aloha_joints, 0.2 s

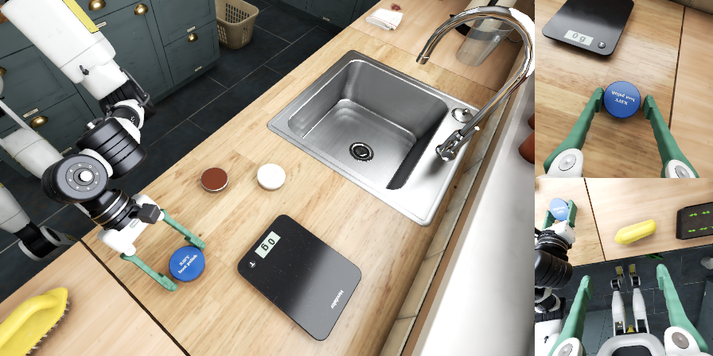R joints 167 3 -124 101 -50 43 -172, 510 -50 1164, 0 0 -100, 0 -100 0, 124. L joints 61 8 -29 99 -44 -93 81, 697 148 933, 63 11 -76, 18 -98 0, 78. Torso joints 455. Camera 896 118 1500, -29 45 -84, 78 62 6
[1.057, 0.138, -0.501, 1.720, -0.765, -1.622, 1.413, 0.63, 2.919, 0.056, -2.169, 1.754, -0.880, 0.759, -3.010, 1.00, 0.455]

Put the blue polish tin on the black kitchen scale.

[1.057, 0.138, -0.501, 1.720, -0.765, -1.622, 1.413, 0.52, 2.919, 0.056, -2.169, 1.754, -0.879, 0.759, -3.010, 1.00, 0.455]
